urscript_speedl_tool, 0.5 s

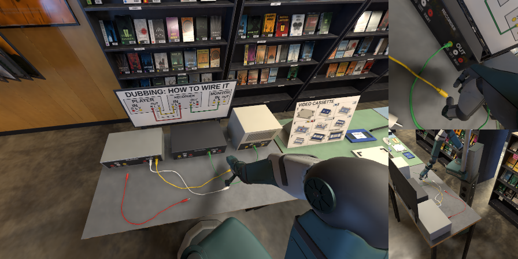R 214 718 287, 21 98 0, -23 5 97, 17, tips 17 25 107, 17 69 108, 7 44 74. Base. Head 57 51. Camera 750, 0 78 62, 100 0 0

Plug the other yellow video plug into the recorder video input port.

speedl(in_tool([0.016, 0.000, 0.015, -0.07, 0.06, 0.10]), a=5)
rq_move(210)
set_thumb([0.000, 0.000, 0.000])
set_index([0.000, 0.000, 0.000])
set_middle([0.000, 0.000, 0.000])
set_base([0.000, 0.000, 0.000])
set_head([0.00, 0.00])
